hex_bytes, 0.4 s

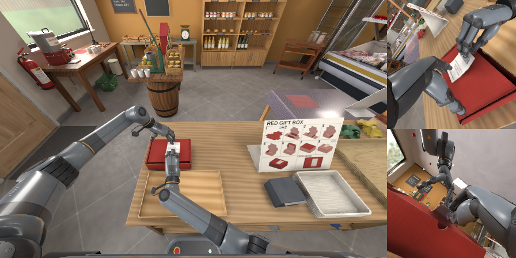R -117 600 391, -2 47 88, -1 -88 47, 0, tips 17 41 123, 24 53 123, 6 52 124, -14 43 56. L -180 585 472, -12 99 9, -99 -12 -3, 96, tips 17 13 122, 29 -106 123, 6 -107 124, -18 -107 121. Base. Head 0 46. Camera 1522, 0 72 70, 100 0 0

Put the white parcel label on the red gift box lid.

800800800800800800FFF7F77F47FD80D8078048007F67F48008008008247EC847800800800000800800800800800800800800800800800800800800800800800
